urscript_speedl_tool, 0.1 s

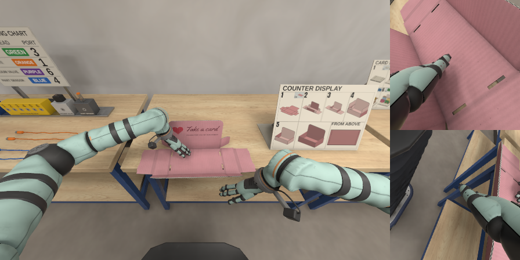R 174 467 148, 29 95 -10, -90 31 30, 24, tips 46 87 63, 23 122 80, 4 126 88. L -111 489 347, -37 93 -4, -91 -37 -16, 25, tips 46 -87 63, 22 -121 81, 4 -129 86. Base. Head 0 37. Camera 1375, 0 70 72, 100 0 0

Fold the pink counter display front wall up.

speedl(in_tool([0.056, 0.113, 0.059, -0.51, 0.07, 0.02]), a=5) # right
rq_move(178) # right
set_thumb([0.000, 0.000, 0.000]) # right
set_index([0.000, 0.000, 0.000]) # right
set_middle([-0.008, 0.012, -0.015]) # right
speedl(in_tool([0.000, 0.000, 0.000, 0.00, 0.00, 0.00]), a=5) # left
rq_move(224) # left
set_thumb([0.000, 0.000, 0.000]) # left
set_index([0.000, 0.000, 0.000]) # left
set_middle([0.000, 0.000, 0.000]) # left
set_base([0.000, 0.000, 0.00])
set_head([0.00, 0.00])
